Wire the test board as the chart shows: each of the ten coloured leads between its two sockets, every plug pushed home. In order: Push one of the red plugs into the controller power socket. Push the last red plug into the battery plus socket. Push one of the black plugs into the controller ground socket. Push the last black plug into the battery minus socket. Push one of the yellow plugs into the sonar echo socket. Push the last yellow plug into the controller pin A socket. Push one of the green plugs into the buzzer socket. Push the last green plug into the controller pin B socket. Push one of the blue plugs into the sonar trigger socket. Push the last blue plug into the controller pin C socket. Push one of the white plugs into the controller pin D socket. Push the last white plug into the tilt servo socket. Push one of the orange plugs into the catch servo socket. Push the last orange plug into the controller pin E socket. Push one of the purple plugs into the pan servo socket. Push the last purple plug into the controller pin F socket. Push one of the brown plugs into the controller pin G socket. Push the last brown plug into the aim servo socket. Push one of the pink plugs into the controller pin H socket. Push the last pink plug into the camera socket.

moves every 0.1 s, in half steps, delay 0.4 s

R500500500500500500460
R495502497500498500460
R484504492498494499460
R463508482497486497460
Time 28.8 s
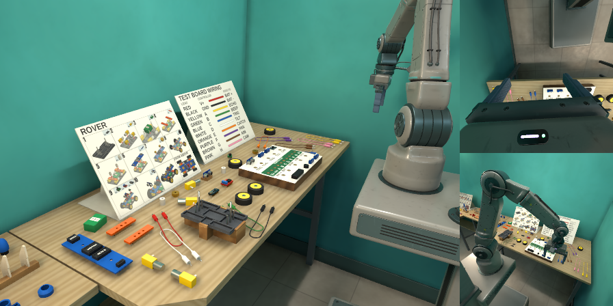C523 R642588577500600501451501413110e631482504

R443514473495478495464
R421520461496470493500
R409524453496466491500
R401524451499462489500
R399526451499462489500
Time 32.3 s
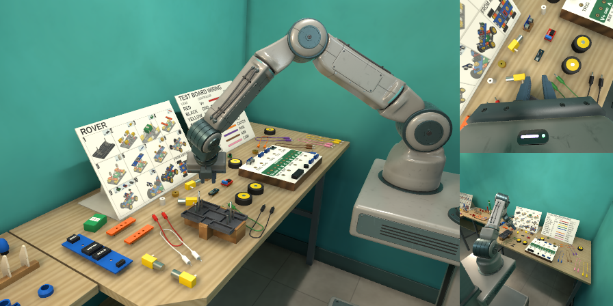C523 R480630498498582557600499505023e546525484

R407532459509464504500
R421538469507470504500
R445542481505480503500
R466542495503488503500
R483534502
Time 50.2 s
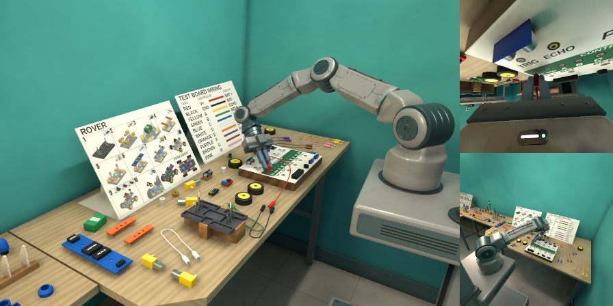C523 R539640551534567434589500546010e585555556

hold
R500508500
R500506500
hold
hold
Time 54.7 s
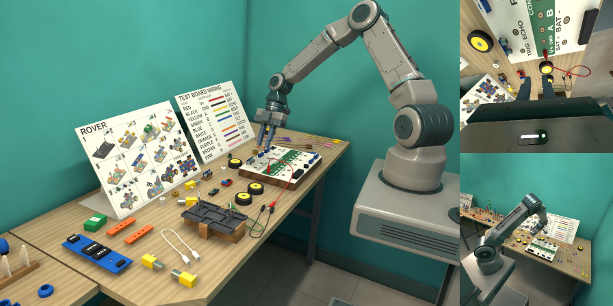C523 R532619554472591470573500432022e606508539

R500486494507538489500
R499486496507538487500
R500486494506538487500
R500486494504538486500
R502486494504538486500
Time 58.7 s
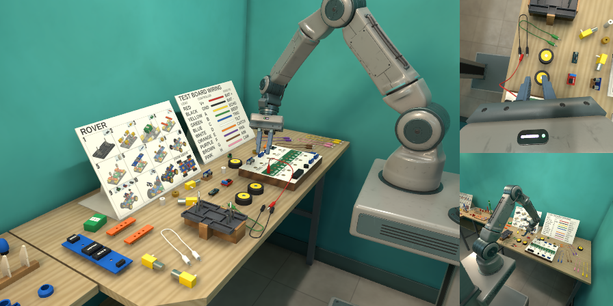C523 R530618531484587454406500533022e578502513

R499512496495516503500
R501512496498508501500
R500508500499504502500
R500502500
hold
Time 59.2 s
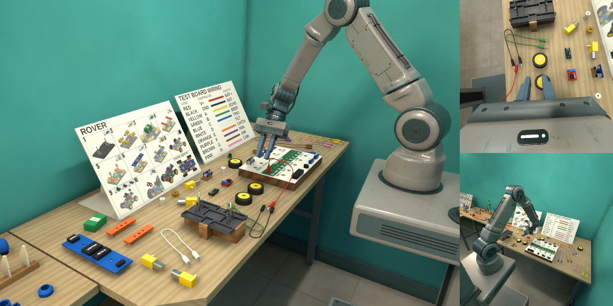C523 R529621529467582453419500558022e581502516

hold
R503506490
R507514481
R514528462498502499500
R520540447
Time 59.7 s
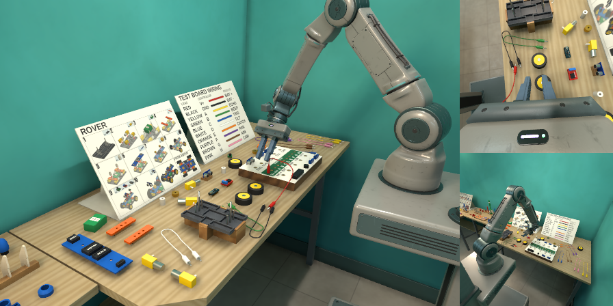C523 R529622529465581454420500560022e581502517

R527552429498504501500
R529558423
R527562430499504502500
R519562445
R510556463498502501500
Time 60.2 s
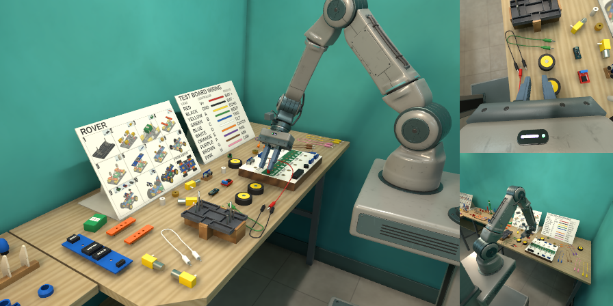C523 R532628520465581453421500561022e581503518

R504546478
R501532490
R499518496
hold
hold
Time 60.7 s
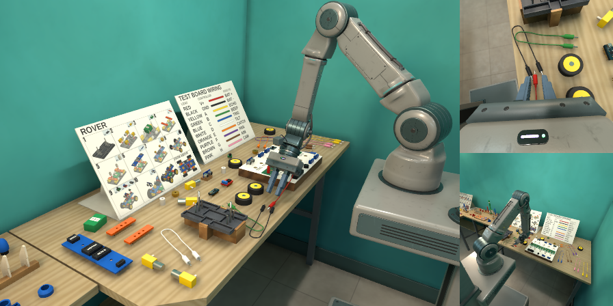C523 R537644506462580453422500563022e578510525

hold
R500502500
R500508500
R500512500500498500500
R500512500
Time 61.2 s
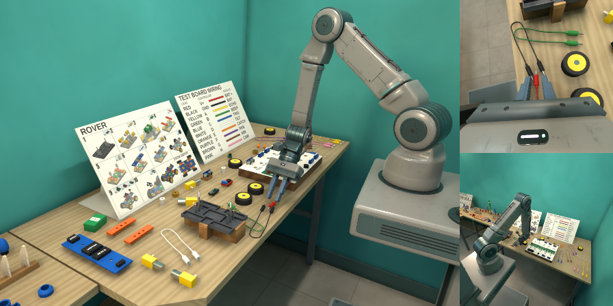C523 R537647505462580453422500563022e576514528

R500510500
R500510500
R500512500
R500512500
R500512500
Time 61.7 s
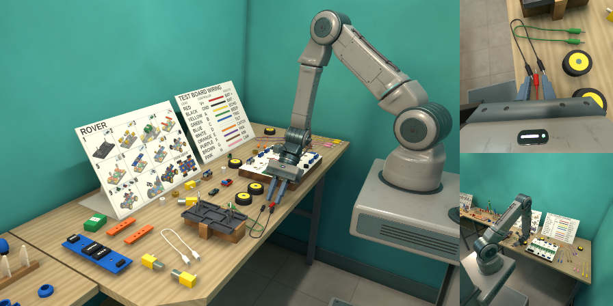C523 R537649505463580452422500562022e575516529

R502510501
R502510501
R500500500
hold
hold
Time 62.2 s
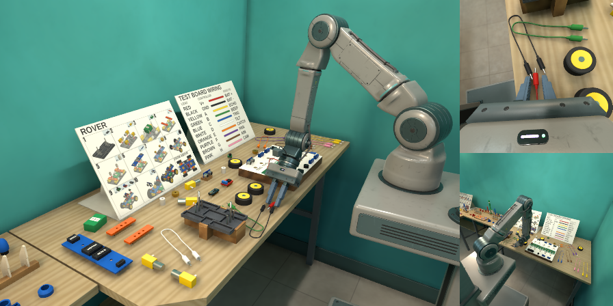C523 R537652505462579452422500562022e574519531

hold
hold
hold
R502500501500500500478
hold
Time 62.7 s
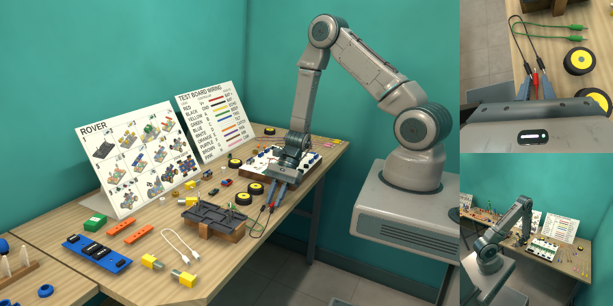C523 R537652505462580453422500562022e574519531

hold
hold
hold
hold
R500496500
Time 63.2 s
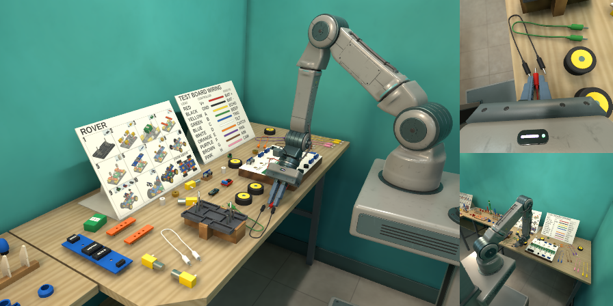C523 R537652505462580453422500562010e574519531

R500486500502500499500
R501470502505498497500
R502454507510496492500
R503444511516494488500
R505438514521492483500
R508436517526492480500
R509434521530490479500
R509436521533490478500
